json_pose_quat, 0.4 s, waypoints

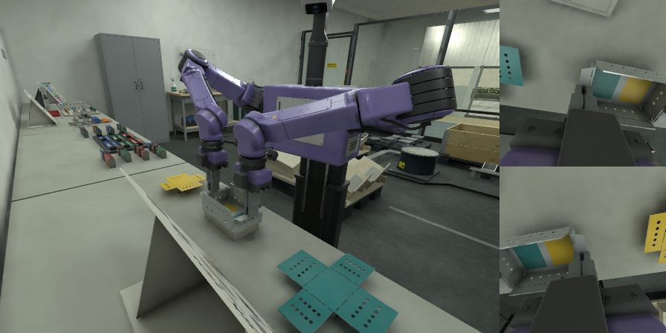R 431 -106 90, 1 0 -100, -13 -99 0, 6. L 457 76 90, 1 0 -100, -13 -99 0, 6. Base. Camera 883 449 426, -70 -62 -35, -67 74 2
{"right": {"position": [0.431, -0.106, 0.090], "rotation": [0.001, 0.998, -0.067, 0.003], "gripper": 0.006}, "left": {"position": [0.457, 0.076, 0.090], "rotation": [0.000, -0.998, 0.067, -0.004], "gripper": 0.006}, "base": [0.000, 0.000, 0.000]}

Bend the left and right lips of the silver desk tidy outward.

{"right": {"position": [0.433, -0.105, 0.102], "rotation": [0.000, 0.999, -0.041, 0.000], "gripper": 0.008}, "left": {"position": [0.456, 0.075, 0.102], "rotation": [0.000, -0.995, 0.095, 0.002], "gripper": 0.008}, "base": [0.000, 0.000, -0.001]}
